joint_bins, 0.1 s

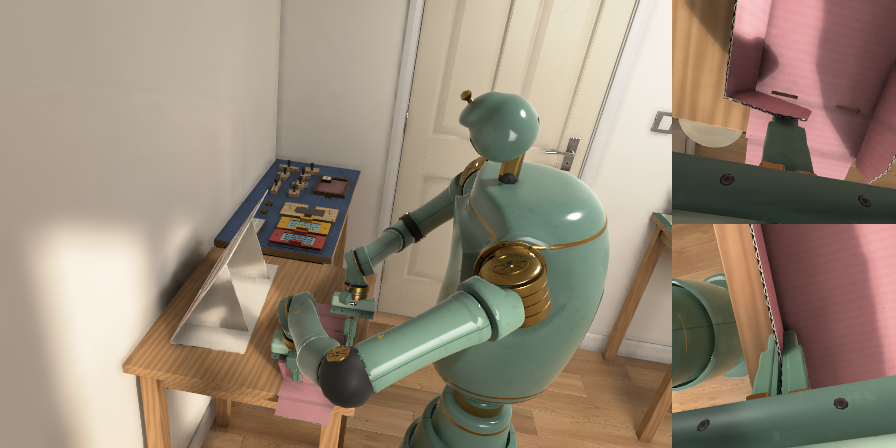R joints 37 33 -65 114 77 -90 3, 343 -53 21, 0 38 -93, 100 0 0, 1. L joints 74 34 -96 99 94 -77 -1, 442 113 38, 0 -17 -99, -100 0 0, 0. Torso joints 339. Base. Camera 291 999 910, 10 -88 -46, -98 -15 9

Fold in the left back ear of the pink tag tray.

128 128 128 128 128 128 128 1 128 122 128 123 128 128 130 1 128 128 128 128
